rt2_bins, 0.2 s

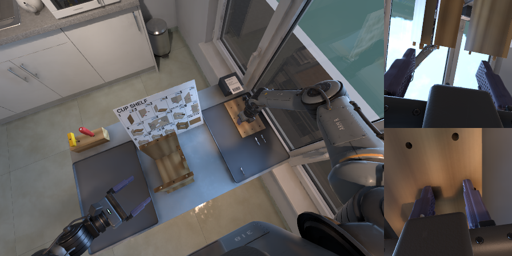R 424 -456 32, 0 0 -100, 0 100 0, 43. L 271 159 338, 31 -86 -41, 94 34 -1, 88. Base. Camera 209 -22 969, 30 -13 -94, -40 -92 0

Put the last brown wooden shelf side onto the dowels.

0 128 141 127 128 128 128 139 128 128 128 128 128 128 16 128 128 128
